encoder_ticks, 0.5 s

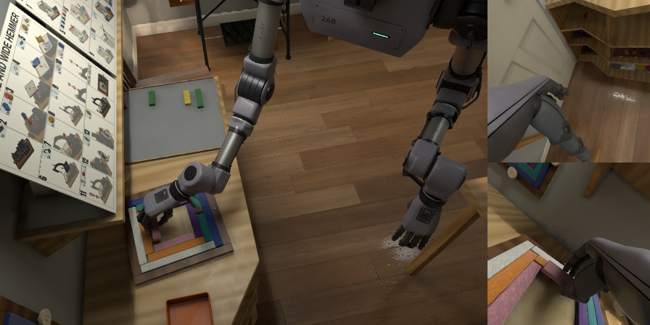R joints 10 1 55 -65 -35 87, 553 -353 856, 25 -22 -94, 72 -61 33, 21, tips 15 29 124, 22 65 125, 5 64 126, -11 40 60, -27 39 55. L joints -32 9 126 6 -80 6, 224 299 915, -38 0 -92, -92 -1 38, 96, tips 15 12 123, 26 -105 124, 5 -106 125, -16 -106 122, -40 -102 103. Torso joints 705. Base. Camera 835 141 1881, -49 -29 -82, -48 87 -3
2161,2061,2670,1304,1646,3033,21,15,29,124,22,65,125,5,64,126,-11,40,60,-27,39,55,1687,2148,3483,2116,1141,2115,96,15,12,123,26,-105,124,5,-106,125,-16,-106,122,-40,-102,103,705,0,0,2048

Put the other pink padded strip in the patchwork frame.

2166,2066,2637,1273,1663,3059,7,15,34,123,22,64,124,5,62,124,-11,40,60,-27,39,54,1687,2147,3483,2116,1140,2114,96,15,12,123,26,-105,124,5,-106,125,-16,-106,122,-40,-102,103,705,0,0,2048
